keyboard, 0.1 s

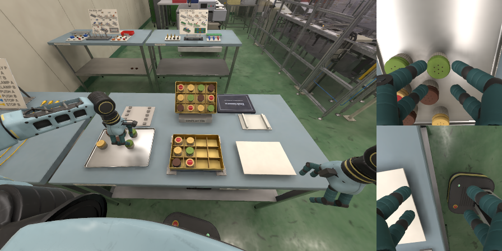R 425 457 115, 0 100 0, -17 0 -98, 70, tips 19 -43 131, 19 43 131, -19 43 131, -19 -43 131. L -302 506 340, 0 100 0, -2 0 -100, 30, tips 18 23 131, 19 -23 131, -19 -23 131, -19 24 131. Base. Head 15 50. Camera 1429, 0 77 64, 100 0 0

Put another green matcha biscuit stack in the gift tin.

R> x1 L> a1 f8 z2
